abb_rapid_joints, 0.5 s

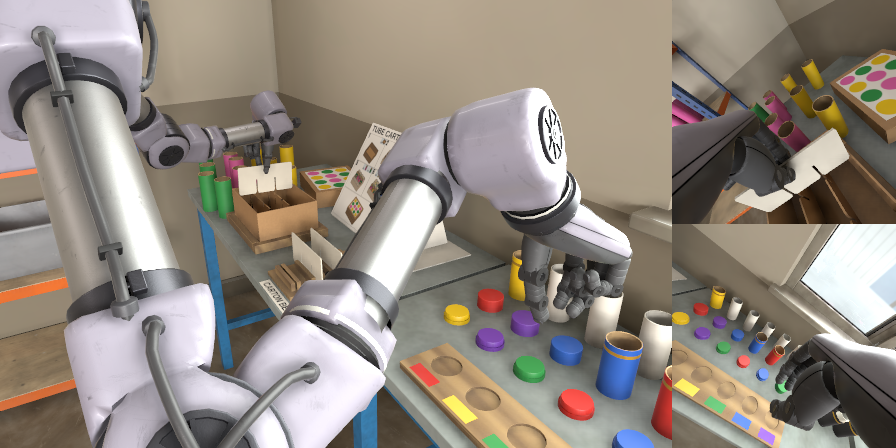R joints -6 49 132 34 -79 32, 438 -381 1074, 1 1 -100, 100 -1 1, 21, tips 15 29 124, 22 65 125, 5 65 125, -11 40 66, -27 37 60. L joints 22 33 64 -10 -81 78, 476 657 947, -1 6 -100, -2 -100 -6, 0, tips 15 -39 124, 21 -52 126, 5 -52 125, -12 -43 56, -28 -41 51. Torso joints 558. Base. Camera 36 -685 1374, 40 82 -40, 89 -46 -4
T_ROB_R: MoveAbsJ [-6.1,49.2,132.4,34.1,-79.2,31.8], vmax, fine, tool0;
T_ROB_R: g_MoveTo 20.8;
T_ROB_R: Set_thumb [14.7,28.9,123.9];
T_ROB_R: Set_index [22.1,64.9,125.4];
T_ROB_R: Set_middle [5.0,64.6,124.8];
T_ROB_R: Set_ring [-11.3,39.9,66.0];
T_ROB_R: Set_little [-27.0,37.5,59.6];
T_ROB_L: MoveAbsJ [21.8,32.6,64.4,-9.6,-81.1,78.3], vmax, fine, tool0;
T_ROB_L: g_MoveTo 0.0;
T_ROB_L: Set_thumb [15.4,-39.2,123.9];
T_ROB_L: Set_index [20.8,-52.1,126.0];
T_ROB_L: Set_middle [5.0,-52.1,124.8];
T_ROB_L: Set_ring [-11.8,-43.4,55.6];
T_ROB_L: Set_little [-27.8,-40.6,50.7];
Set_torso [558.2];
Set_base [0.0,0.0,0.0];

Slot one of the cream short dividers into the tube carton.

T_ROB_R: g_MoveTo 20.7;
T_ROB_R: Set_thumb [14.7,29.0,123.9];
T_ROB_R: Set_index [22.0,64.7,124.6];
T_ROB_R: Set_middle [5.0,64.6,124.7];
T_ROB_R: Set_ring [-11.4,39.9,66.1];
T_ROB_R: Set_little [-27.2,38.1,59.1];
T_ROB_L: MoveAbsJ [19.4,33.1,65.8,-8.4,-79.2,80.5], vmax, fine, tool0;
T_ROB_L: Set_thumb [17.3,-53.3,118.8];
T_ROB_L: Set_index [19.8,-43.0,122.7];
T_ROB_L: Set_middle [5.0,-46.1,122.2];
T_ROB_L: Set_ring [-11.6,-43.5,55.6];
T_ROB_L: Set_little [-27.6,-40.7,50.6];
Set_base [0.0,-0.1,0.0];
